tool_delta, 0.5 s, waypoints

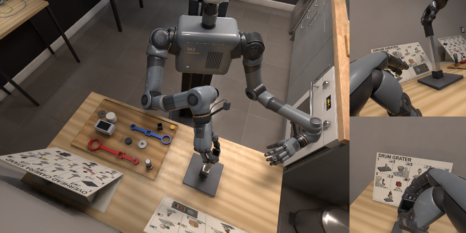R 157 655 226, 52 82 -24, -40 -1 -91, 24, tips 17 25 124, 25 65 124, 6 65 124, -14 43 57. L 473 867 310, -74 67 -9, 47 61 64, 96, tips 17 13 122, 29 -106 123, 6 -107 125, -18 -107 121. Base. Camera 976, 1 86 51, 100 -1 0

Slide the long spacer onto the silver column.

R449499572500500500485t503528491i499486496m500487495r500500500 L500500500 B500500500
